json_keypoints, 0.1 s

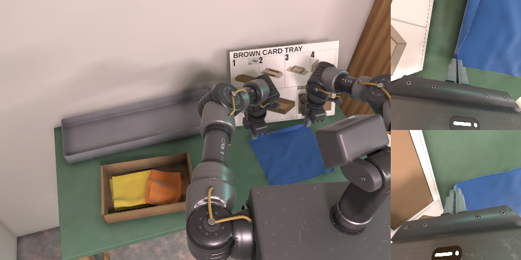R 662 -172 32, 3 1 -100, -98 -20 -3, 2. L 616 47 34, 2 -3 -100, -98 -21 -2, 2. Base. Camera -242 295 1203, 61 -2 -79, -6 -100 -2
{"right": {"points": [658.9, -172.9, 152.2, 673.0, -169.8, 32.6, 651.1, -174.3, 31.9]}, "left": {"points": [612.6, 50.5, 153.4, 604.9, 44.3, 33.3, 626.2, 48.9, 33.7]}, "base": [0.0, 0.0, 0.000]}

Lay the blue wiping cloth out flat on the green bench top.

{"right": {"points": [665.4, -171.9, 152.0, 678.8, -168.7, 32.3, 658.8, -172.9, 31.7]}, "left": {"points": [618.2, 52.9, 152.2, 611.3, 46.4, 32.1, 632.0, 50.9, 32.5]}}
